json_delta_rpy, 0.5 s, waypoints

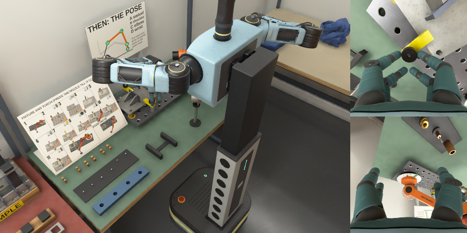R 251 -420 1041, 41 29 -87, -58 81 0, 112, tips 19 -66 131, 19 66 131, -19 66 131, -19 -66 131. L 336 103 956, -3 1 -100, 76 -65 -3, 30, tips 19 24 131, 19 -22 130, -19 -9 126, -19 9 126. Base. Camera -520 880 1987, 48 -52 -70, -74 -68 -1

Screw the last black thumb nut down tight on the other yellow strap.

{"right": {"position": {"x": 0.0, "y": 0.6, "z": 0.3}, "rotation": {"roll": -0.1, "pitch": 0.0, "yaw": 0.0}, "thumb": {"thumb_x": 0.0, "thumb_y": 0.1, "thumb_z": 0.0}, "index": {"index_x": 0.0, "index_y": -0.1, "index_z": 0.1}, "middle": {"middle_x": 0.0, "middle_y": -0.1, "middle_z": 0.0}, "ring": {"ring_x": 0.0, "ring_y": 0.1, "ring_z": 0.0}}, "left": {"position": {"x": 20.4, "y": -1.3, "z": 3.3}, "rotation": {"roll": -0.6, "pitch": -1.4, "yaw": 68.0}, "grip": 0.32, "thumb": {"thumb_x": -1.1, "thumb_y": 1.7, "thumb_z": 0.1}, "index": {"index_x": 0.0, "index_y": -3.6, "index_z": 0.1}, "middle": {"middle_x": 0.0, "middle_y": -15.2, "middle_z": 4.2}, "ring": {"ring_x": 0.0, "ring_y": 15.3, "ring_z": 4.4}}, "base": {"forward": 0.0, "left": -0.1, "turn_left": 0.0}}
